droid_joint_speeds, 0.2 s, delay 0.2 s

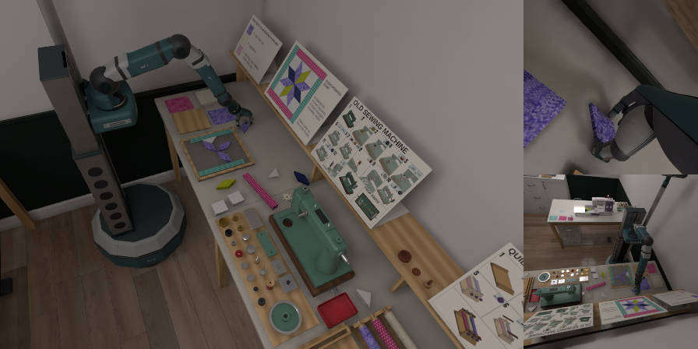R joints 5 64 89 -11 -4, 685 -46 15, 0 -4 -100, 100 -4 0, 34, tips 15 13 124, 15 81 125, 6 44 74. Torso joints 687. Base. Camera 97 -1354 1247, 32 58 -75, 91 -42 7

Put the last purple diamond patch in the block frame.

[0.00, 0.00, 0.00, 0.00, 0.00, 0.75, 0.000, 0.011, 0.000, 0.000, -0.014, 0.000, 0.000, 0.000, 0.000, 0.000, 0.000, 0.000, 0.00]
